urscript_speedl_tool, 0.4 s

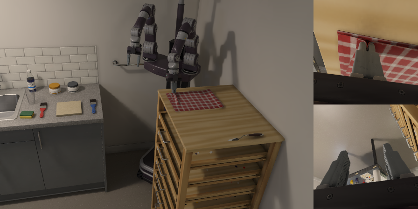R -126 837 1898, -6 95 -31, 98 0 -17, 61. L 163 932 1696, 6 95 -31, 97 1 24, 3. Camera 1334, 3 52 85, 100 -5 0

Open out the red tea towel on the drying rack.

speedl(in_tool([-0.008, 0.022, 0.002, -0.01, 0.00, -0.02]), a=5) # right
rq_move(89) # right
speedl(in_tool([-0.037, 0.008, -0.082, 0.00, 0.00, 0.00]), a=5) # left
rq_move(242) # left
